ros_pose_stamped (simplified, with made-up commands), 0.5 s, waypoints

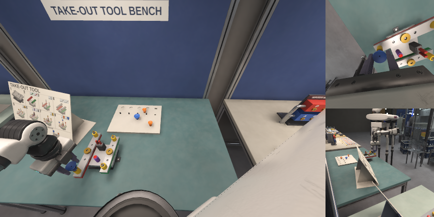R 574 179 140, 0 0 -100, 73 -68 0, 35. Base. Camera 241 -40 628, 62 -35 -70, -49 -87 0
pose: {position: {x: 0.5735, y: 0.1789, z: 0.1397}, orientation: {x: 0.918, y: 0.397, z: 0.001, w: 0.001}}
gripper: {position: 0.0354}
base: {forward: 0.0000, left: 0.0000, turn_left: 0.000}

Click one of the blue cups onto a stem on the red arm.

pose: {position: {x: 0.5735, y: 0.1789, z: 0.1398}, orientation: {x: 0.918, y: 0.397, z: 0.000, w: 0.001}}
gripper: {position: 0.0494}
